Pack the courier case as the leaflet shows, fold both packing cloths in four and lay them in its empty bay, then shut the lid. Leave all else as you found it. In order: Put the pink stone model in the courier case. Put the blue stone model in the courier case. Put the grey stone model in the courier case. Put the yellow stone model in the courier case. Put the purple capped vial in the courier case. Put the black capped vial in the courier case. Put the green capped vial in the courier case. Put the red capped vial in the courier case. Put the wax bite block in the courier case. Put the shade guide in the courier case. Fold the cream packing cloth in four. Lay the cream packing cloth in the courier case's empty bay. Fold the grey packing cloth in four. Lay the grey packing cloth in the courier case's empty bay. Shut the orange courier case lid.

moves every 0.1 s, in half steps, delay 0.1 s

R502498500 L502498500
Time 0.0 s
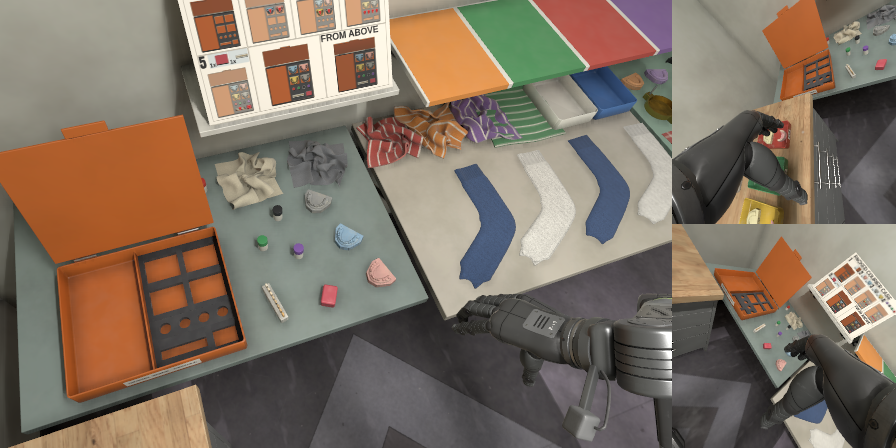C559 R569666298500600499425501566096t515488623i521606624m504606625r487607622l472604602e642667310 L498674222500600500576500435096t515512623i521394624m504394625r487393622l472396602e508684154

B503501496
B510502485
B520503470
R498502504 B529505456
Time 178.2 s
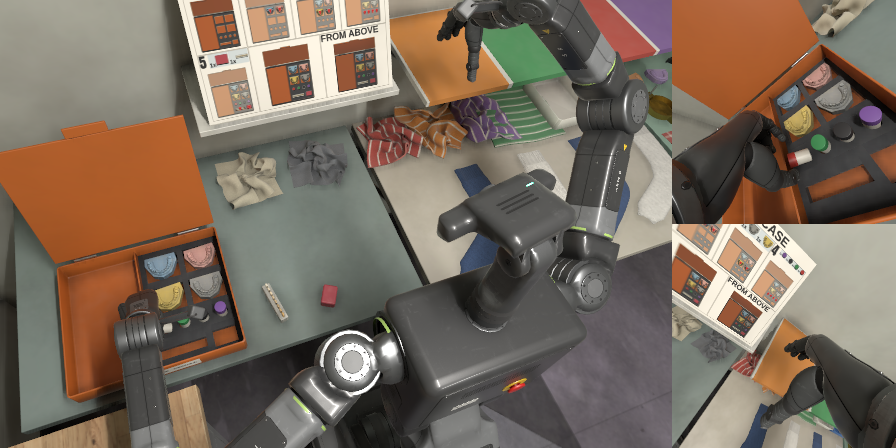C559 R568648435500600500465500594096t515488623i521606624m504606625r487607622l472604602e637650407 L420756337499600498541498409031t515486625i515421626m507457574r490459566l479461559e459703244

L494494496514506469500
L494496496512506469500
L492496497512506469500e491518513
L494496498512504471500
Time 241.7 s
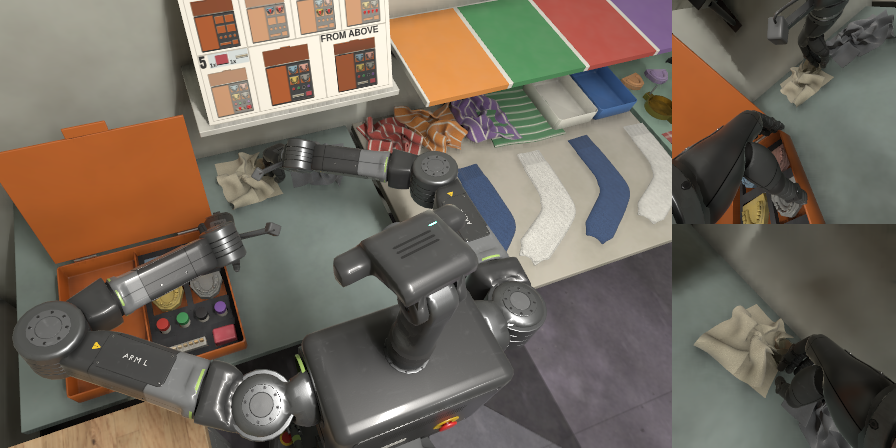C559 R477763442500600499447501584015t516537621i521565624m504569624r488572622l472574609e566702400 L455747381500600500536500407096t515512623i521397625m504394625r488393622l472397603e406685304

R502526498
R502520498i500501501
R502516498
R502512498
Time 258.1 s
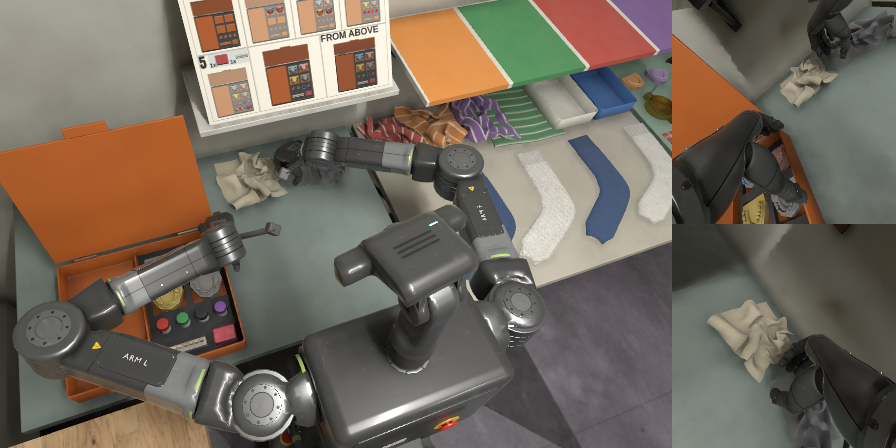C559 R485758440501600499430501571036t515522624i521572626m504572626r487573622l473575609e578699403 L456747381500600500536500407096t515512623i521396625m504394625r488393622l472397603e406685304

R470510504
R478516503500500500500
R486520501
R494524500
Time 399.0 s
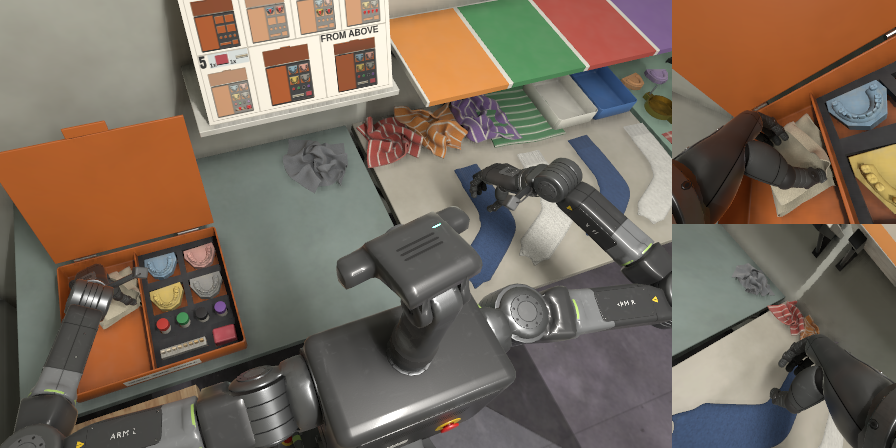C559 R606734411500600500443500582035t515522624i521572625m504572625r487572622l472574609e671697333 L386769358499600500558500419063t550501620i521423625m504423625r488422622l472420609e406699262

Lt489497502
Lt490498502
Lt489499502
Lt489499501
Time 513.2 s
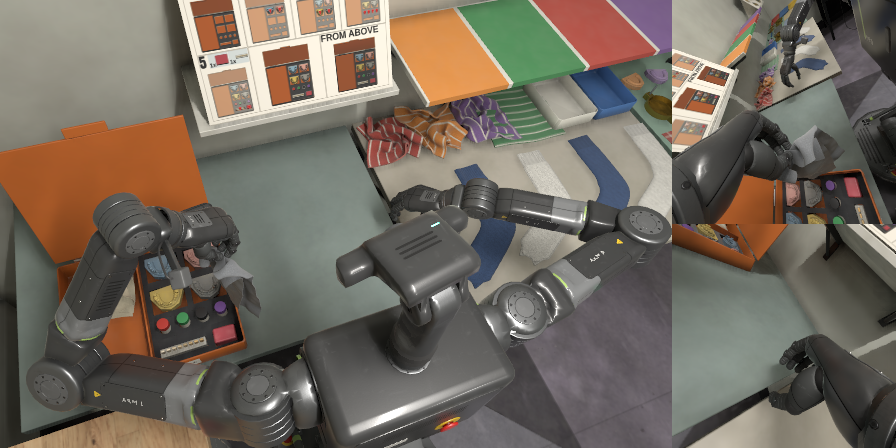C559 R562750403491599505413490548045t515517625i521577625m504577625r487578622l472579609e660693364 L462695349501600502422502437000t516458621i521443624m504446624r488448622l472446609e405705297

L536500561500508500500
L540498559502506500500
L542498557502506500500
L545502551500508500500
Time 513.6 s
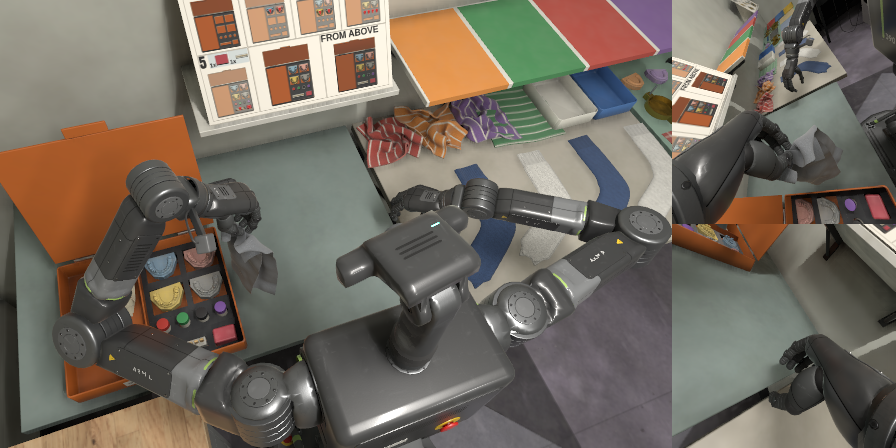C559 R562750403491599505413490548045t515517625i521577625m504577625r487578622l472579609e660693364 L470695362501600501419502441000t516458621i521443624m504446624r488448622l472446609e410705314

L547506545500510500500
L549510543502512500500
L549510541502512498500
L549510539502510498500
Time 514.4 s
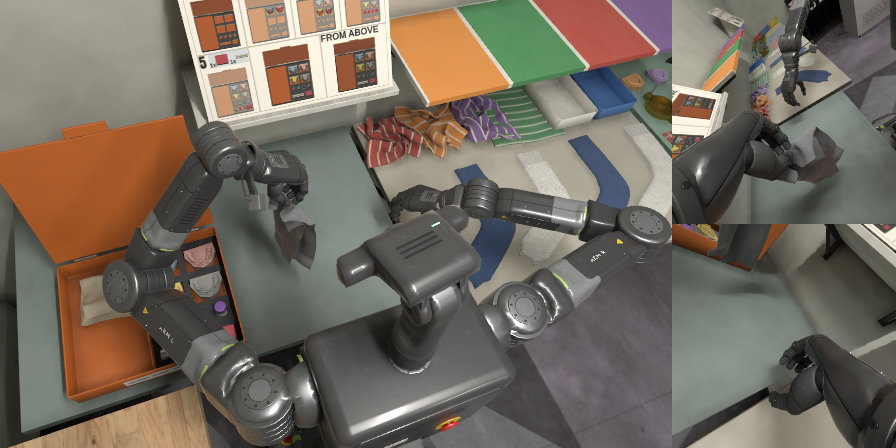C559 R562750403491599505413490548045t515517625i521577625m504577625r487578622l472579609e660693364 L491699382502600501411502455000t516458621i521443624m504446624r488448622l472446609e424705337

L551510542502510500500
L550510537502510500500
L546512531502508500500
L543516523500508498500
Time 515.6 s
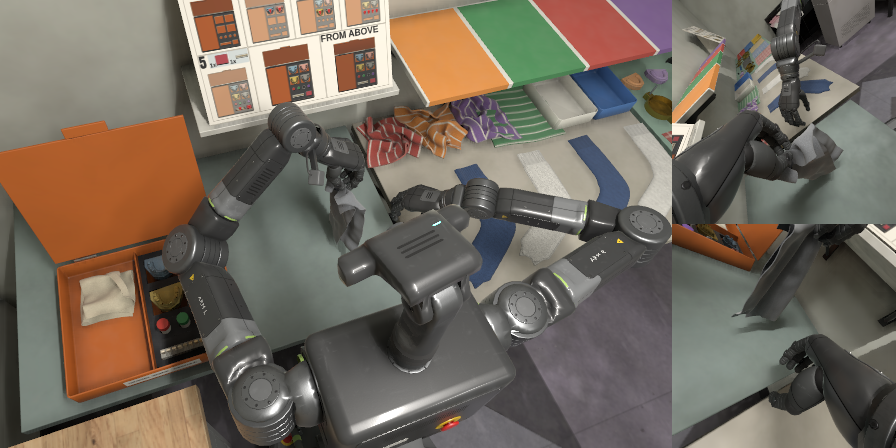C559 R562750403491599505413490548045t515517625i521577625m504577625r487578622l472579609e660693364 L519710400503600501404503471000t516458621i521443625m504446624r488448622l472446609e446707354

L514512505
L512512503
L512512501
L512514501
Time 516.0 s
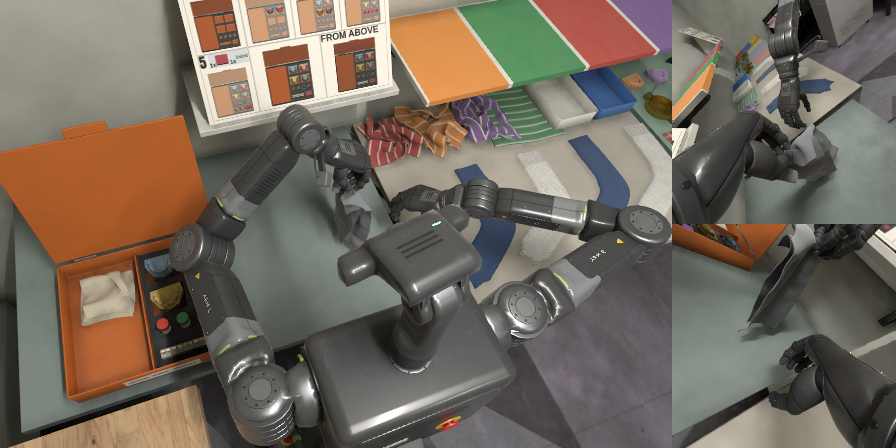C559 R562750403491599505413490548045t515517625i521577625m504577625r487578622l472579609e660693364 L522714401502600501404503473000t516458622i521443625m504446624r488448622l472446609e449708355

L512512501500502500500
L508506501
hold
hold
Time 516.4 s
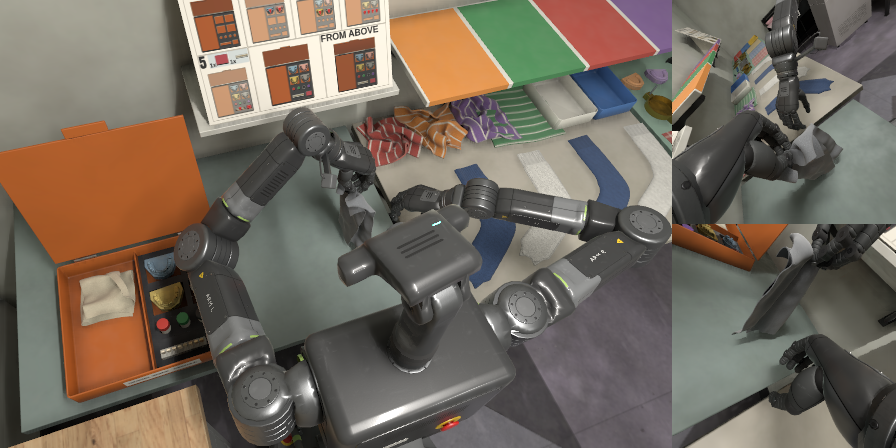C559 R562750403491599505413490548045t515517625i521577625m504577625r487578622l472579609e660693364 L525716402502600501404502474000t516458622i521443625m504446624r488448622l472446609e451710356

hold
hold
hold
L496498494
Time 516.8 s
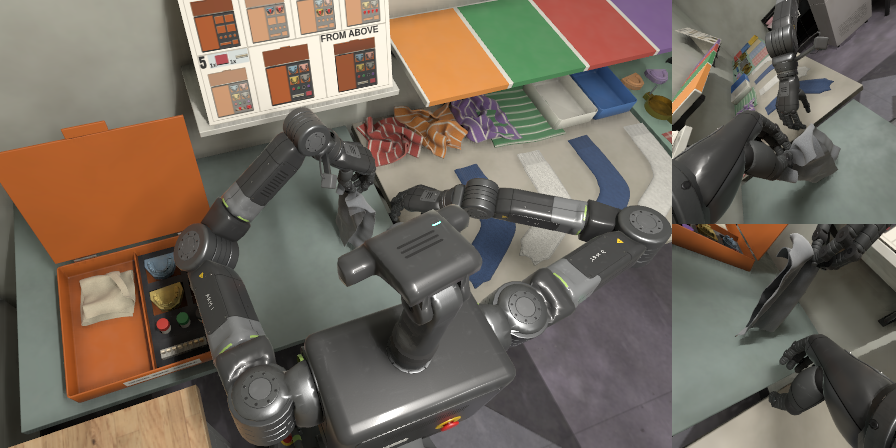C559 R562750403491599505413490548045t515517625i521577625m504577625r487578622l472579609e660693364 L525716402502600501404502474000t516458622i521443625m504446624r488448622l472446609e451710356

hold
hold
hold
hold
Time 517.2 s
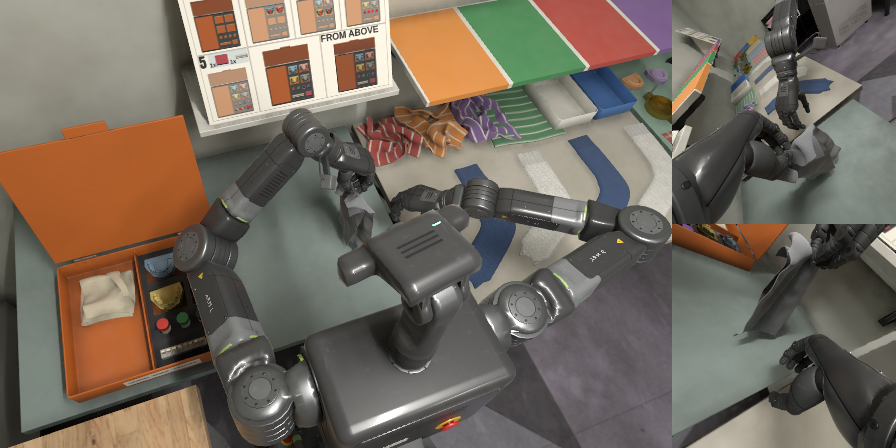C559 R562750403491599505413490548045t515517625i521577625m504577625r487578622l472579609e660693364 L524716402502600501404502474000t516458622i521443625m504446624r488448622l472446609e450710356

hold
hold
hold
hold
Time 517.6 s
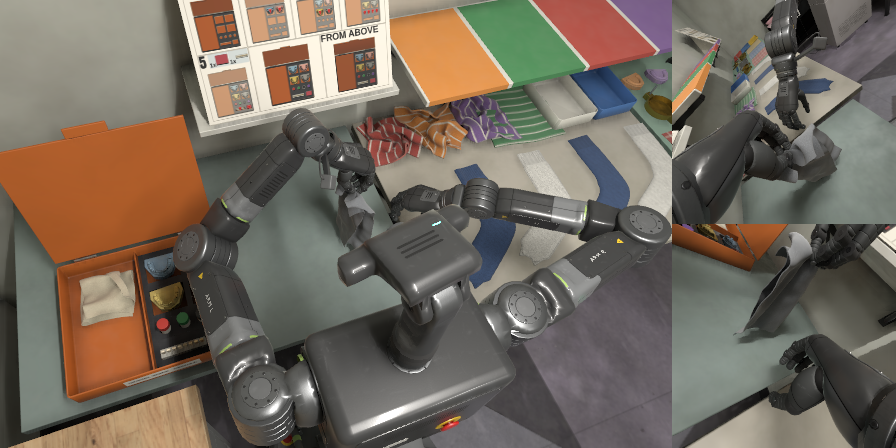C559 R562750403491599505413490548045t515517625i521577625m504577625r487578622l472579609e660693364 L524716402502600501404502474000t516458622i521443625m504446624r488448622l472446609e450710356

hold
hold
hold
hold
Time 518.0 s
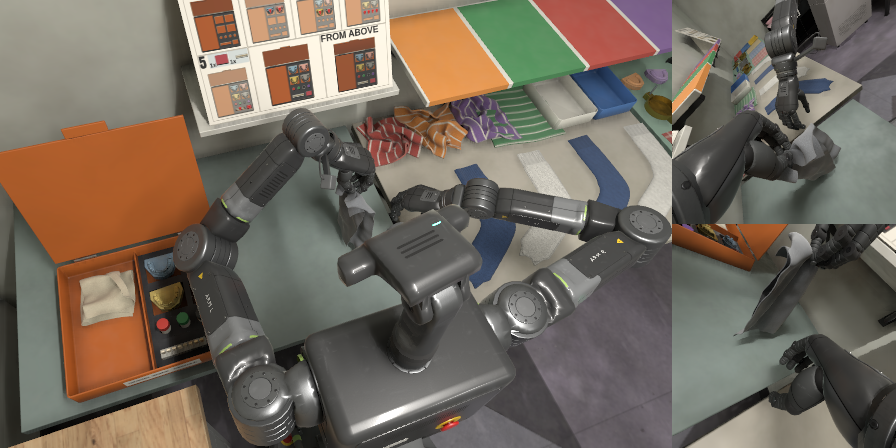C559 R562750403491599505413490548045t515517625i521577625m504577625r487578622l472579609e660693364 L524716402502600501404502474000t516458622i521443625m504446624r488448622l472446609e450710356

hold
hold
hold
Le488480497
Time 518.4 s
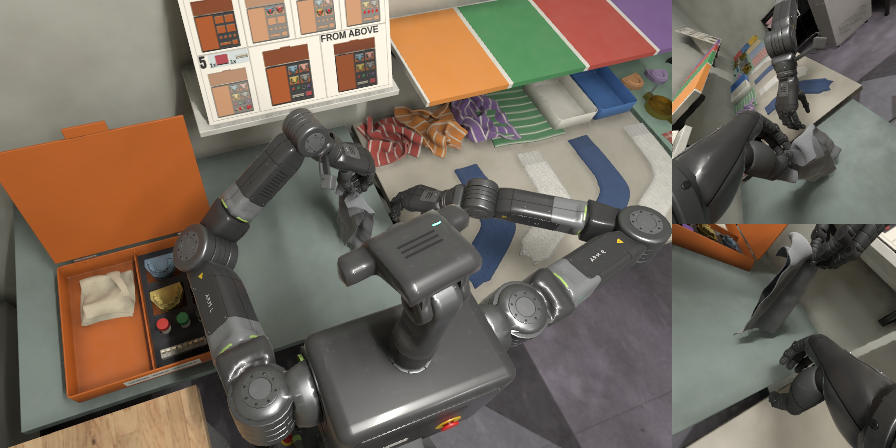C559 R562750403491599505413490548045t515517625i521577625m504577625r487578622l472579609e660693364 L524716402502600501404502474000t516458622i521443625m504446624r488448622l472446609e450710356

Le472458494
L498496496e468446492
Le471446490
Le475442490
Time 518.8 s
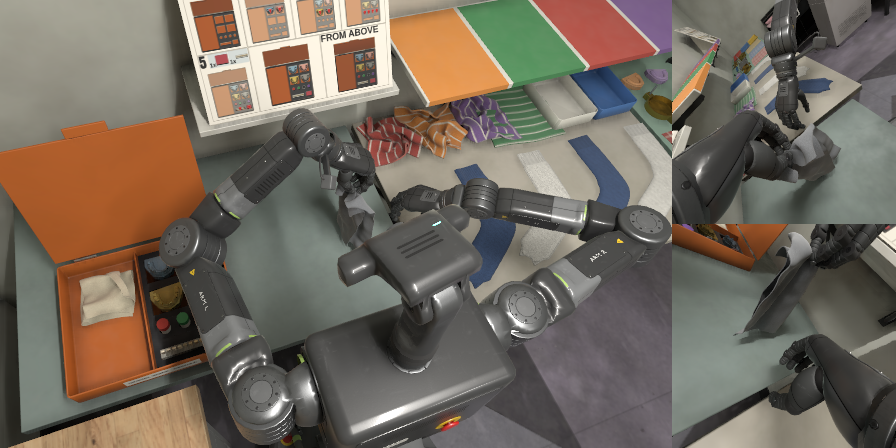C559 R562750403491599505413490548045t515517625i521577625m504577625r487578622l472579609e660693364 L525716401502600501404502474000t516458622i521443625m504446624r488448622l472446609e446703355

L498498498e481450491
Le490472495
L498498498500500498500
hold
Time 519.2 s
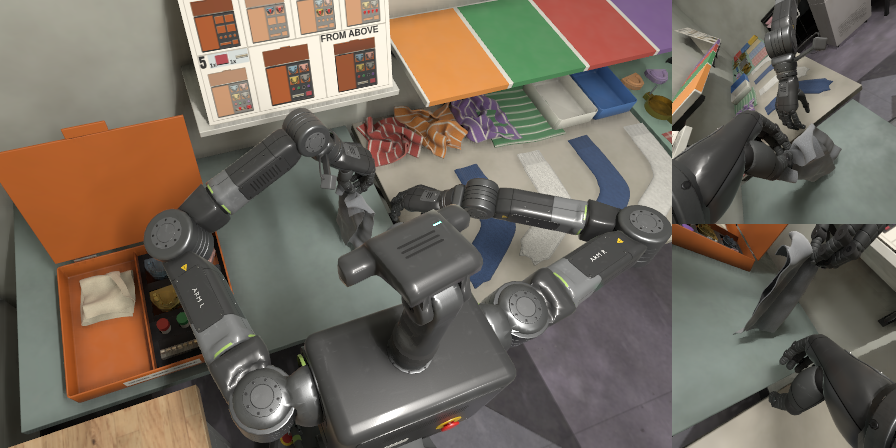C559 R562750403491599505413490548045t515517625i521577625m504577625r487578622l472579609e660693364 L524716401502600501404502474000t516458622i521443625m504446624r488448622l472446609e442693353

hold
hold
hold
hold
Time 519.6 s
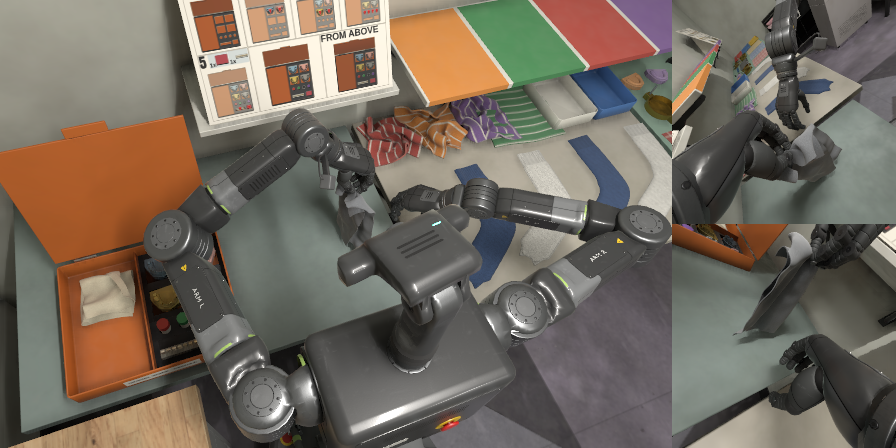C559 R562750403491599505413490548045t515517625i521577625m504577625r487578622l472579609e660693364 L524716402503600501404503474000t516458622i521443625m504446624r488448622l472446609e442694353

hold
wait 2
L457514487
L417534476500498498500
L402552471
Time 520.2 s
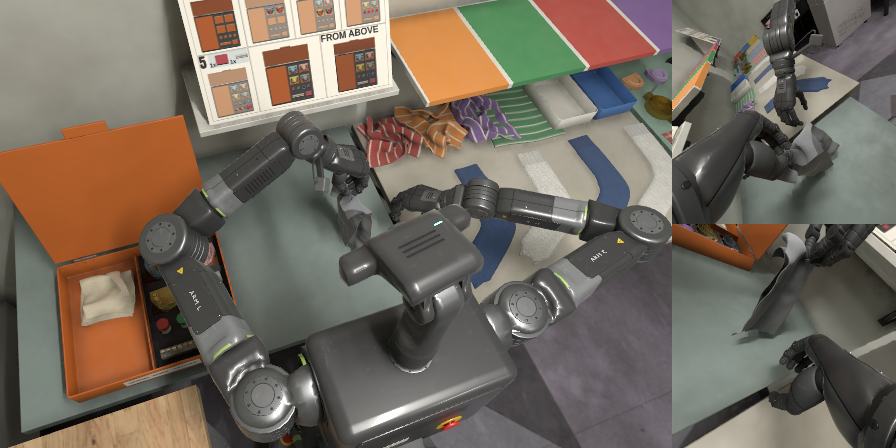C559 R562750403491599505413490548045t515517625i521577625m504577625r487578622l472579609e660693364 L519718400503600501404503473000t516458621i521443625m504446624r488448622l472446609e439695351

L412560470e436536440
L426568473
L433572476
L439574478
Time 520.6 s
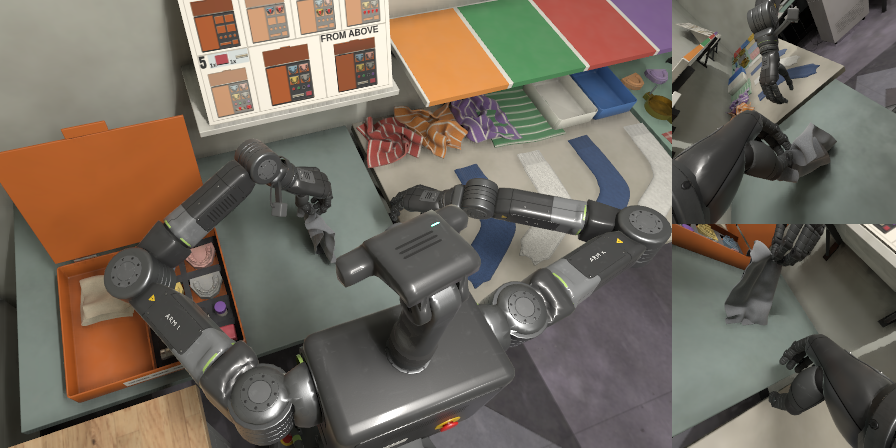C559 R562750403491599505413490548045t515517625i521577625m504577625r487578622l472579609e660693364 L501732395504600501404504473000t516458622i521443625m504446624r488448622l472446609e425703338

L443572480
L445568482
L447564482
L449560485
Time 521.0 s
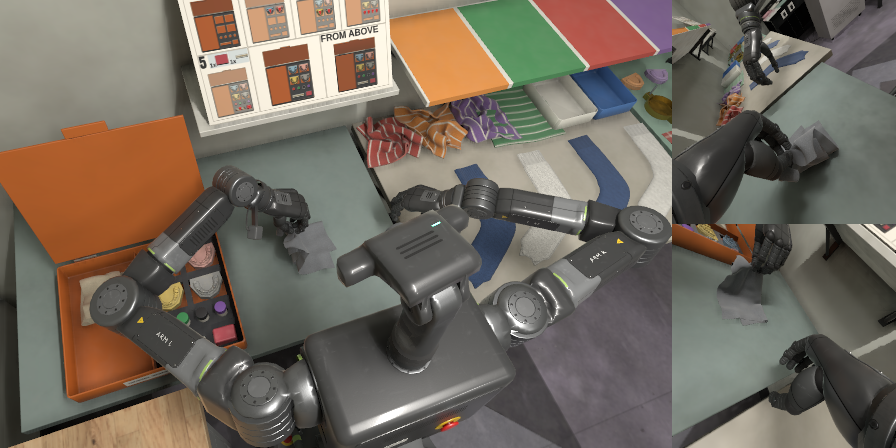C559 R562750403491599505413490548045t515517625i521577625m504577625r487578622l472579609e660693364 L489747391504600501404504473000t516458622i521443625m504446624r488448622l472446609e419712327

L453556485
L459550485
L463546485e488510469
L467538488
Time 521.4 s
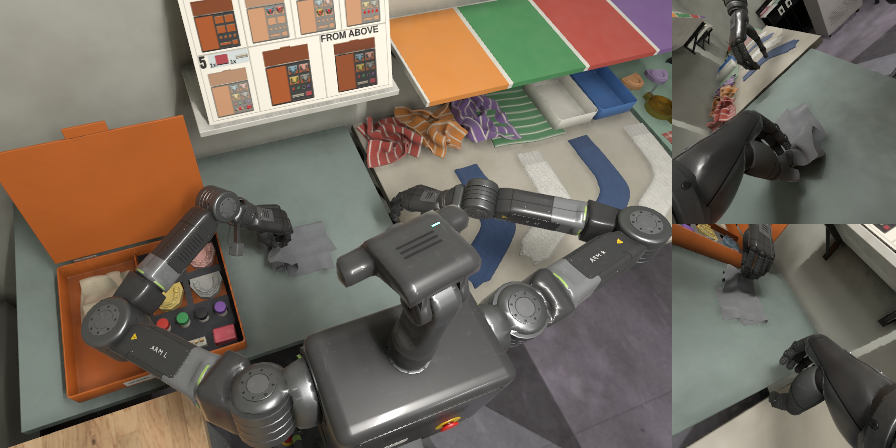C559 R562750403491599505413490548045t515517625i521577625m504577625r487578622l472579609e660693364 L480759388504600501404504473000t516458622i521443625m504446624r488448622l472446609e415717319

L470532492
L474526492
L476520494
L482512495
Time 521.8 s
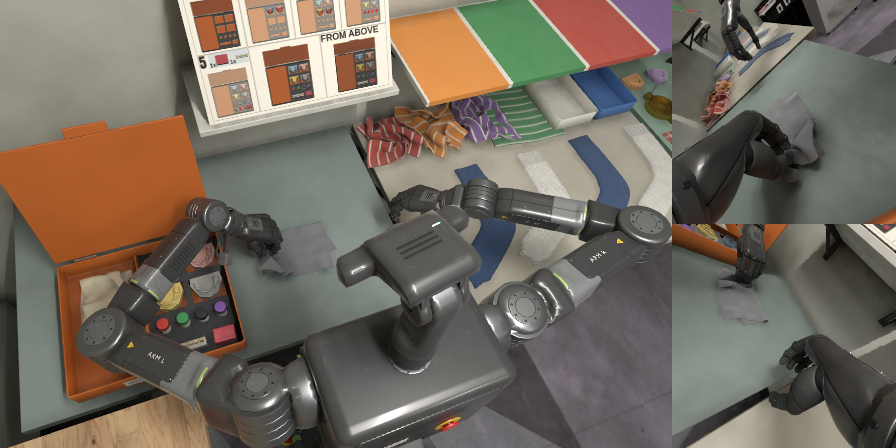C559 R562750403491599505413490548045t515517625i521577625m504577625r487578622l472579609e660693364 L474766386504600501404504473000t516458622i521443625m504446624r488448622l472446609e414719314

L486508495
L492504497
hold
hold
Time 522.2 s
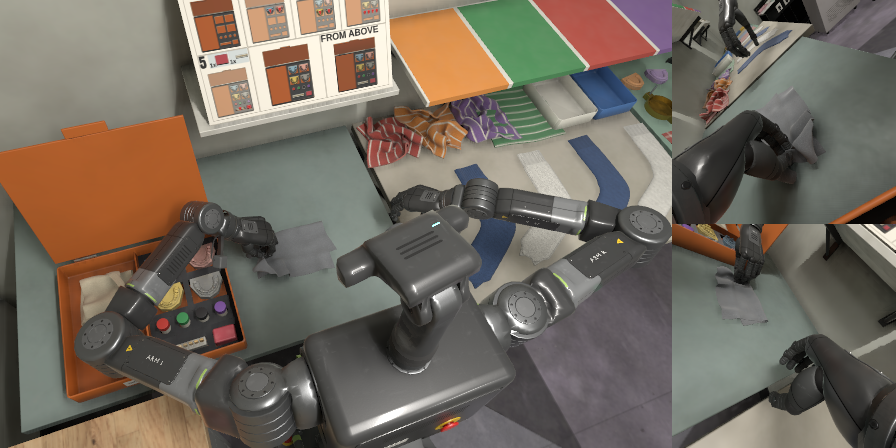C559 R562750403491599505413490548045t515517625i521577625m504577625r487578622l472579609e660693364 L471768386504600501404504473000t516458622i521443624m504446624r488448622l472446609e413719313

L500498498
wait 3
L498504498
L498508500
L498510500
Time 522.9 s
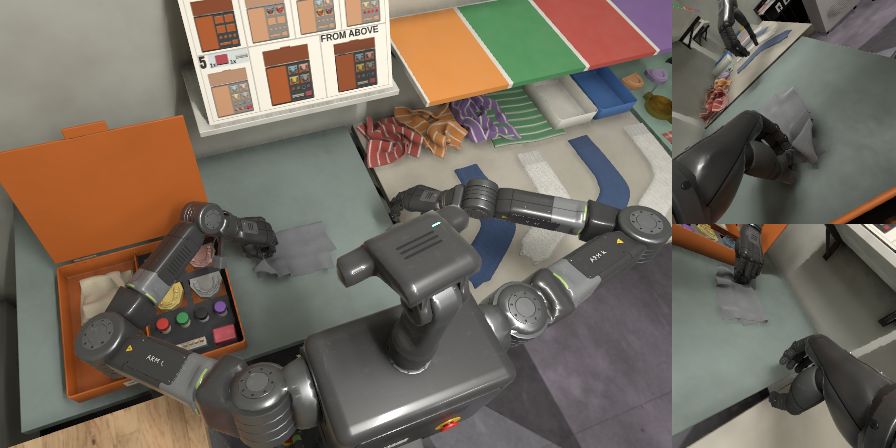C559 R562750403491599505413490548045t515517625i521577625m504577625r487578622l472579609e660693364 L471769385504600501404504473000t516458622i521443624m504446624r488448622l472446609e413720312

L500508498
hold
hold
hold
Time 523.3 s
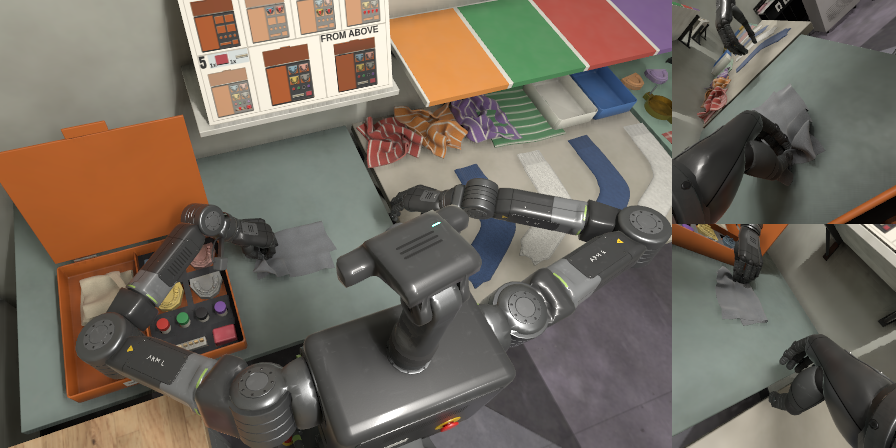C559 R562750403491599505413490548045t515517625i521577625m504577625r487578622l472579609e660693364 L471770386504600501404504473000t516458622i521443624m504446624r488448622l472446609e414720312

hold
hold
L500500500
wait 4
L502498500t500492497i500507498m501501500r500499500l500499500
L504498500t500501500i500501499m501496500r500494500l500494500
L506498500t499510502i500494500m500490501r500488500l500492500
Lt499514503i500492501m500489501l500489500
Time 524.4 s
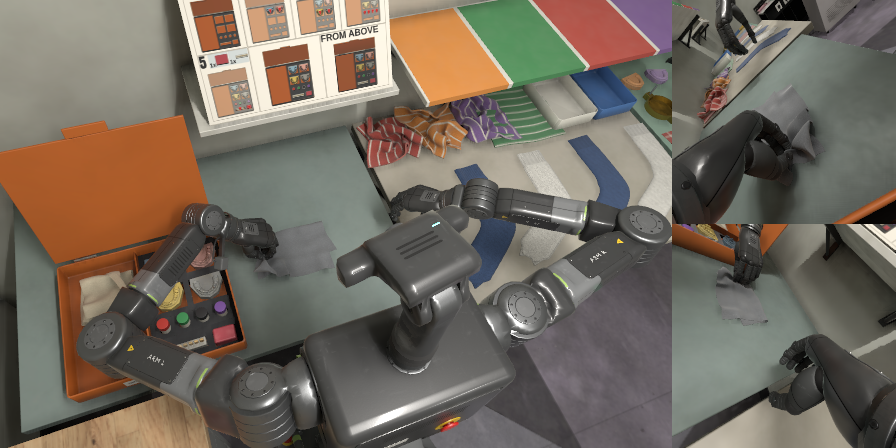C559 R562750403491599505413490548045t515517625i521577625m504577625r487578622l472579609e660693364 L472770386504600501404504473000t516458622i521443625m504445624r488447622l472445609e414721313

L504498500t499514502i500491501r500491500l500491500
L504498500t499507501i500496501
Ll500497500
hold
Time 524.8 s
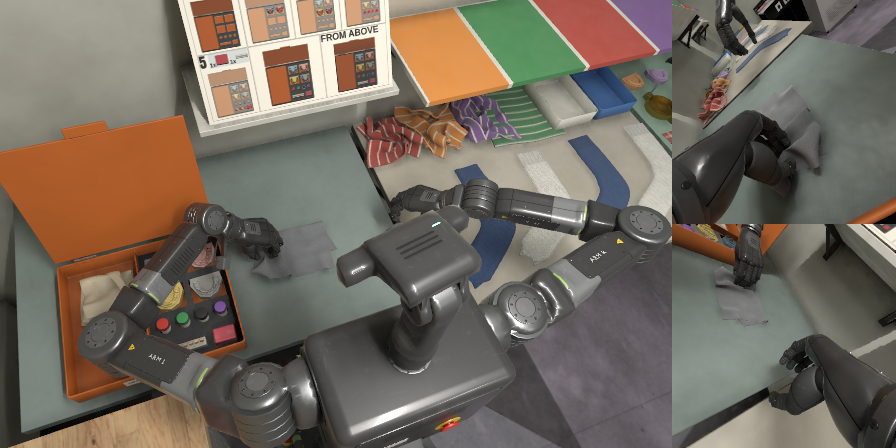C559 R562750403491599505413490548045t515517625i521577625m504577625r487578622l472579609e660693364 L473770386504600501404504473022t515472624i521435625m504435625r487435622l472433609e414721313

L500498498
hold
L500500498
hold
L500502498
L500504500
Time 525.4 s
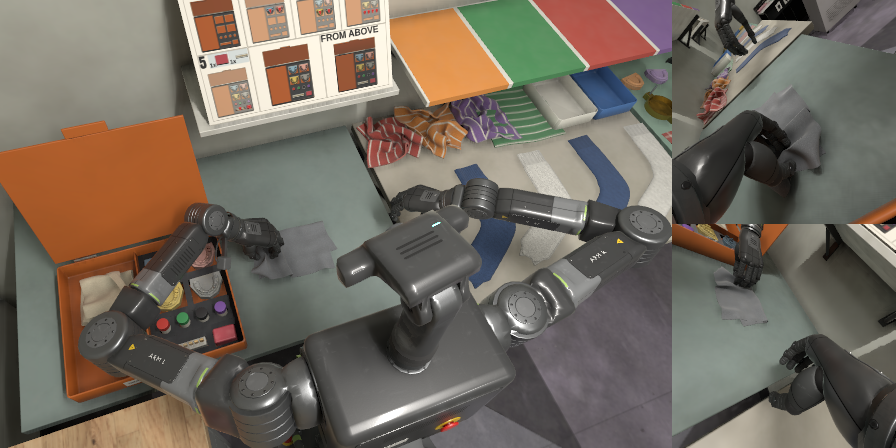C559 R562750403491599505413490548045t515517625i521577625m504577625r487578622l472579609e660693364 L473771386504600501404504473022t515472624i521435626m504435625r487434622l472432609e414721313

L500504500
L498502498
hold
hold
Lt501500501
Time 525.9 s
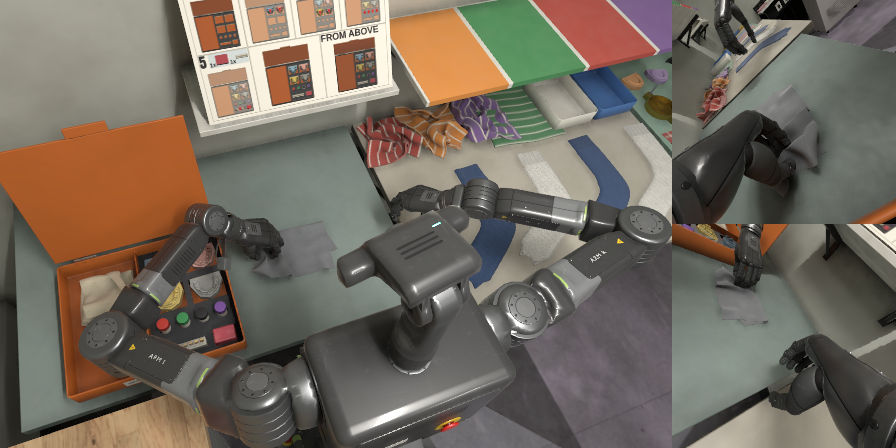C559 R562750403491599505413490548045t515517625i521577625m504577625r487578622l472579609e660693364 L473771386503600501404504473022t515472624i521435626m504435625r487434622l472432609e414721313

Lt501503501i500497500m500497500r500497500l500497500
Lt501510501i500491500m500491501r500492500l500491500
L496504498t501512500m500492500r500492500
Lt501513500m500494500
L494504498t500511500
hold
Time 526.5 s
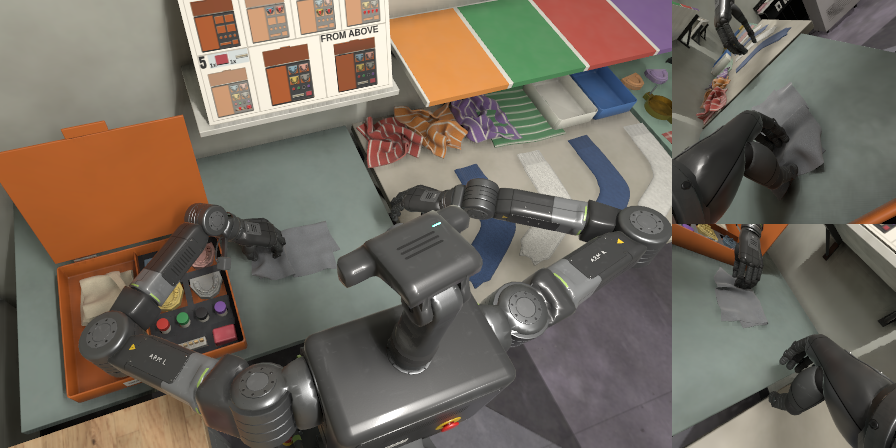C559 R562750403491599505413490548045t515517625i521577625m504577625r487578622l472579609e660693364 L473771386503600501404504473038t515479624i521426626m504426625r487426622l472424609e414721313

L494504498t500506500
hold
Lt500503500
Lt500501500i500502500r500501500l500501500
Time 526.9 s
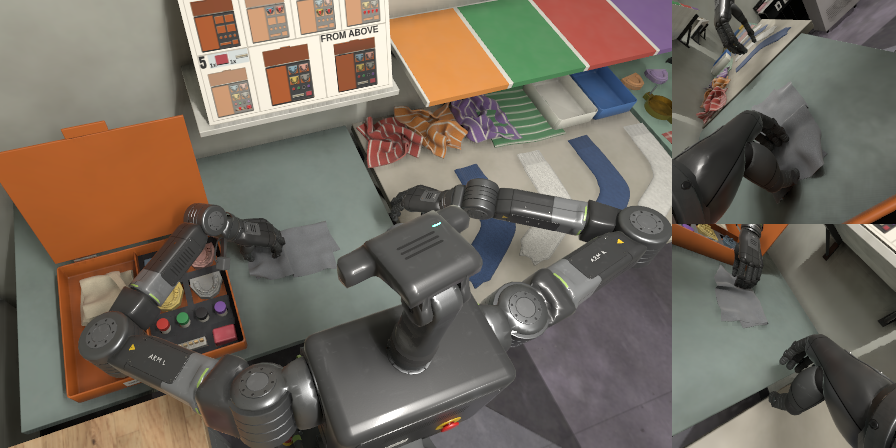C559 R562750403491599505413490548045t515517625i521577625m504577625r487578622l472579609e660693364 L472771386503600501404503473044t515485624i521426626m504426625r487425622l472424609e414721313

Lt500490499i500505499m500502499r500506500l500506500
Lt501487499i500507499m500503500
L498502498t500492500i500502500m500501500r500501500l500501500
L498502498t500504501i500493501m500494501r500492500l500492500
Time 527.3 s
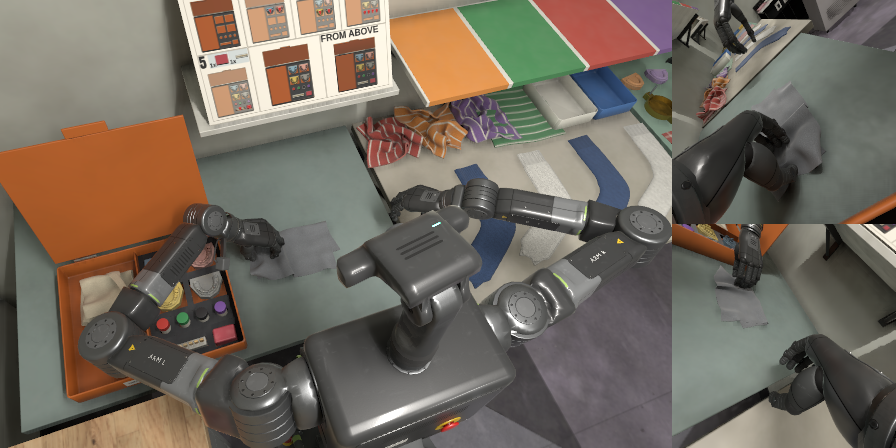C559 R562750403491599505413490548045t515517625i521577625m504577625r487578622l472579609e660693364 L472771386503600501404503473032t515476623i521431625m504428625r487431622l472429609e414721313

L496502498t500513501i500487500m500490500r500488500l501488500
Lt500514501i500488500r500489500l500489500
L494502496t500514501
Lt500511500
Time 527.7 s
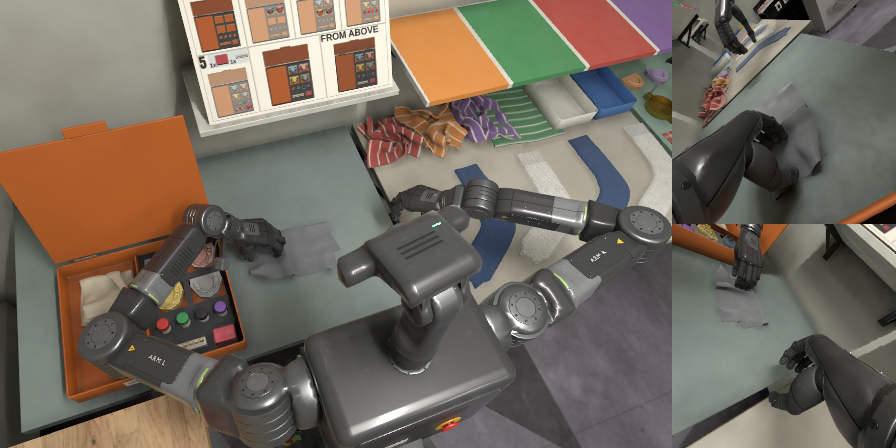C559 R562750403491599505413490548045t515517625i521577625m504577625r487578622l472579609e660693364 L472771386503600501404504473050t515484624i521419625m504419625r487419622l472416610e414721313

Lt500508500
hold
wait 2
Lt501495500i500503500m500501500r500505500l500504500
Rt500496500i499504501m500496498r500499500 Lt501486500i500507500m500503500r500506500l500506500
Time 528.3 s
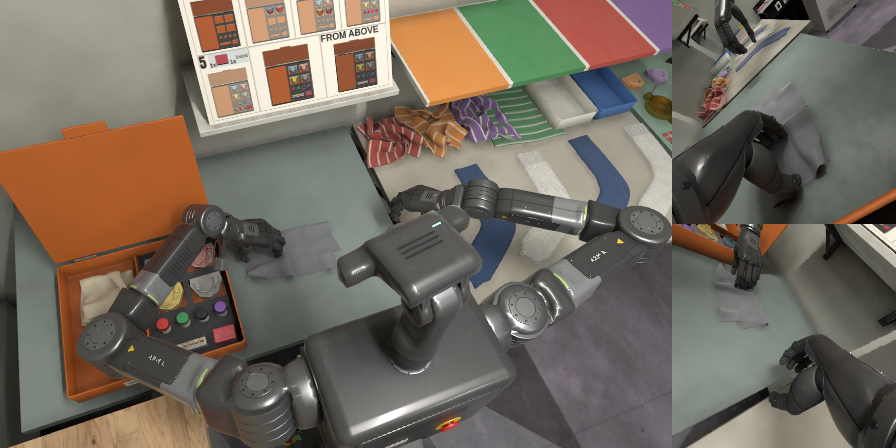C559 R562750403491599505413490548045t515517625i521577625m504577625r487578622l472579609e660693364 L471771386503600501404503473059t515492624i521418625m504418625r487417622l472415610e414721313

Rt500488501i498514502m501480487r501485494l501494500 Lt501479498i500510499m500505499
Rt500478500i496522500m501472471r502467476l504473492 Lt501479497i500509499m500506499r500504500l500504500
Rt500476498i495523497m502472458r502465457l507460471 Lt501483497i500509499m500508499r500506500l500506500
Rt501482497m501486463r504478454l505467456 Lt501489498i500509499m500508500r500508500l500508500
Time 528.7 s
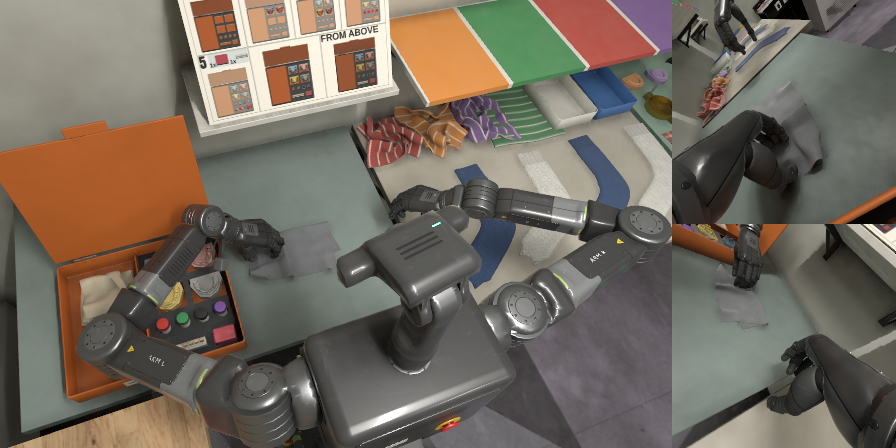C559 R562750403491599505413490548054t515506626i519591627m505558612r487562615l474570608e660693364 L471771386503600501404503473035t515475623i521427625m504422624r487423622l472421610e414721313

Rm500495478r502494468l504486463 Lt501492499i500508499m500508500r500508500l500508500
Rm501498493l500499478 Lt500494499i500507499m500507500r500507500l501507500
Ri500501500m500499497 Lt500494498i500506499m500506499r500506500l501506500
Rr500500498l500501497 Lt500495498i500505499m500505499r500506500l500505500
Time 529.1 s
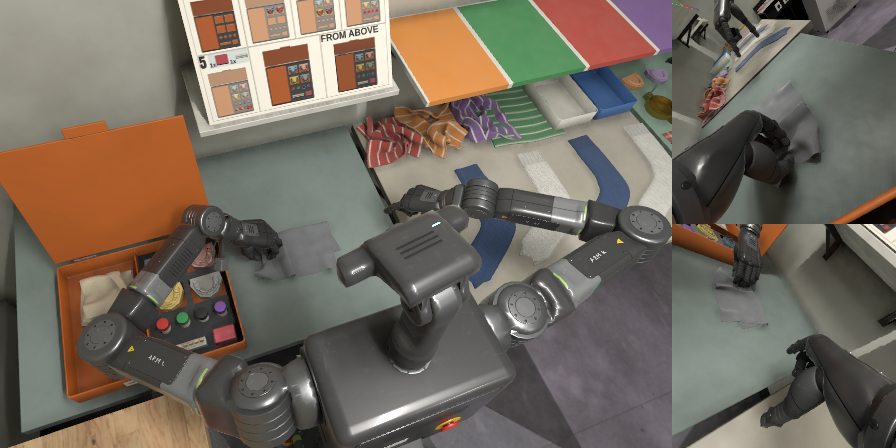C559 R562750403491599505413490548071t515488623i515605624m505544576r490540568l478538564e660693364 L471772386504600501404504473014t516463621i521437624m504432624r487432622l472430610e414721312

Rl501501498 Lt500500501i500502500m500503500l500505500
Lt499504502i500500501r500504499
Lt499507503i500498501m500500501l500503500
Li500499501m500501501r500503500l500503500
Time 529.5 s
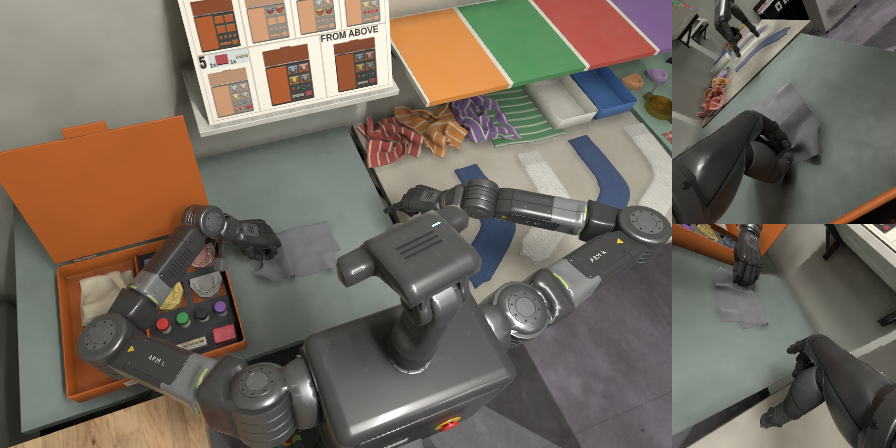C559 R562750403491599505413490548071t515488623i515606624m506543574r491540566l479539560e660693364 L471771386504600501404504473008t516461621i521440623m504437624r487438622l472436610e414721312

Lt500504502i500499501
Lt500504501i500499501r500502500
Lt500503501r500502500l500502500
hold
Lt500503501
hold
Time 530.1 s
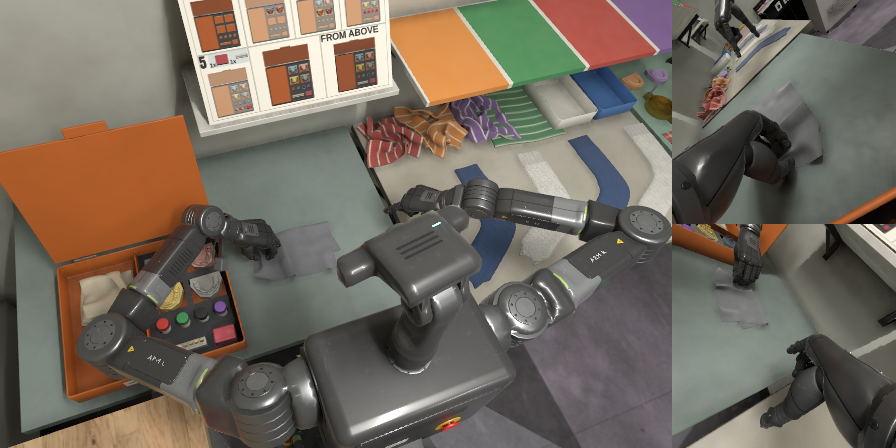C559 R562750403491599505413490548071t515488623i515606624m506543574r491540566l479539559e660693364 L471771386504600501404504473014t515467623i521438625m504438625r487442622l472441610e414721312

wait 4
Lt500503501
hold
hold
Lr500501500
Lt500508501i500493501m500494501r500493499l499488500
Lt500515501i500488501m500489501r500488500l499484500
Lt500524500i500483500m500483500r500483500l500484500
Lt500526499i500486500m500486500r500481500l501485500
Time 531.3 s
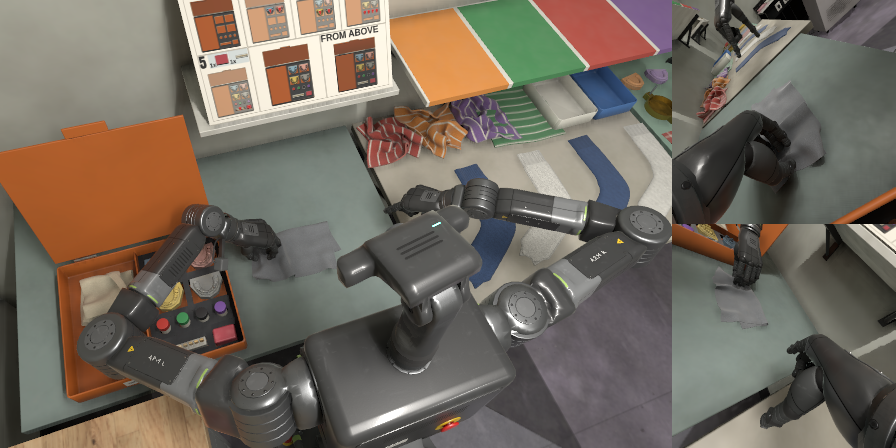C559 R562750403491599505413490548071t515488623i515606624m506543574r491540566l479539559e660693364 L471771386504600501404504473024t515472624i521433626m504433626r487437621l471432610e414721313

Lt500522498i500490499m500490499r500487500l501489499
Lt500515498m500496500r500491500
Lt500508499i500498500
Lt500501500
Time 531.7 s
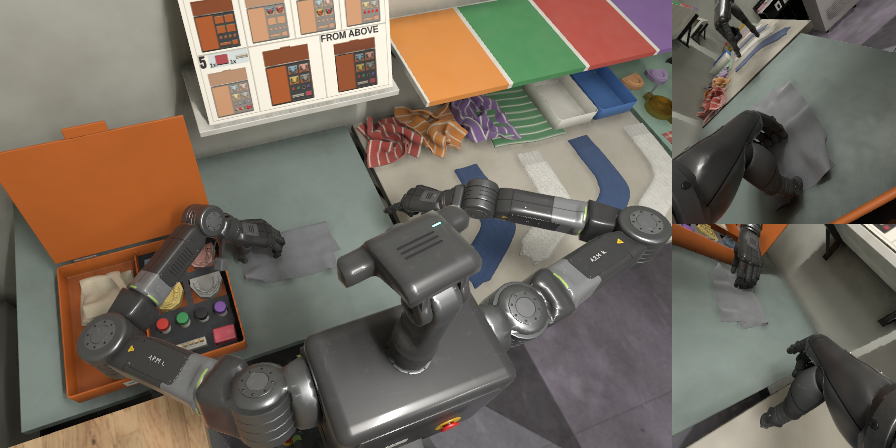C559 R562750403491599505413490548071t515488623i515606624m506543574r491540566l479539559e660693364 L471771386503600501404503473065t515498623i521418625m504418625r487419622l472416609e414721313

Lt500497501
Lt500494501
R494498498t500511502i500495502 L498496500t500493501
R484500497498498498500t500517502i500490502 L500486498t500493501
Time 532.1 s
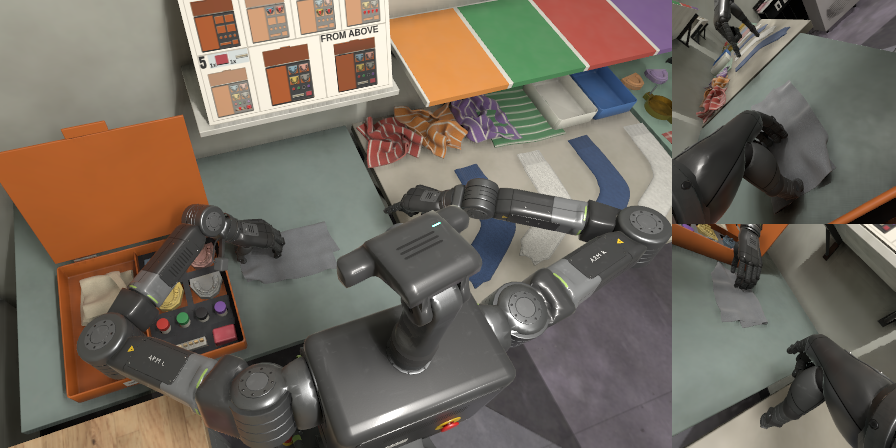C559 R562750403491599505413490548071t515488623i515606624m506543574r491540566l479539559e660693364 L471771386503600501404503473065t515498623i521417625m504418625r487417622l472416609e414721313

R474502496498496496500t500517501i500489501 L500478498502500498500t500494501
R472500496t499512500i500488500 L500474498t500495501
R472500494498498498500t499511500i500489500 L498478498500496500500
R472500494498496498500t500514500i500488500 L498484496500486500500
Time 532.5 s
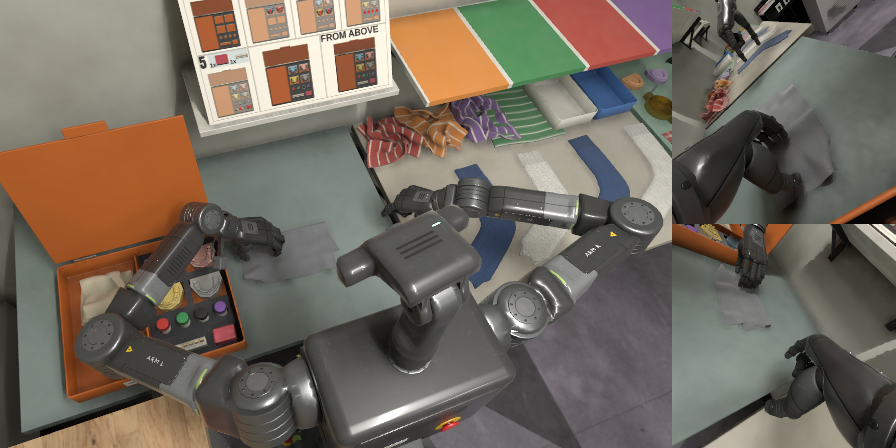C559 R557751402493600504412492547047t515506624i515593625m506543574r491540566l479539559e657693369 L471768385504600502404504473057t515490624i521417625m504418625r487417622l472416609e413720312

R472500496498496496500t500516500i500488500 L498492494500480500500
R472500494498496496500i500489500 L499496492500478500500e489488481
R472502492t500509500i500488500 L499496492500478500500
R474500492498496498500t500501500i500489500 L498496494500478500500
